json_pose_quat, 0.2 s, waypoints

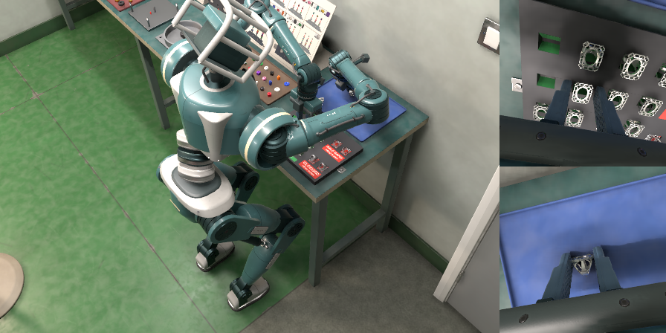R 559 -57 19, 41 0 -91, 2 -100 0, 28. L 309 -63 33, -10 0 -99, 0 -100 0, 30. Base. Camera -522 -972 1343, 34 52 -78, 79 -61 -7
{"right": {"position": [0.559, -0.057, 0.019], "rotation": [0.001, 0.978, 0.009, 0.207], "gripper": 0.028}, "left": {"position": [0.309, -0.063, 0.033], "rotation": [0.000, 0.999, 0.002, -0.051], "gripper": 0.030}, "base": [0.000, 0.000, 0.000]}

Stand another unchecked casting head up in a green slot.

{"right": {"rotation": [0.000, 0.978, 0.013, 0.208], "gripper": 0.023}, "left": {"position": [0.309, -0.062, 0.045], "rotation": [-0.003, 0.999, 0.002, -0.049]}}
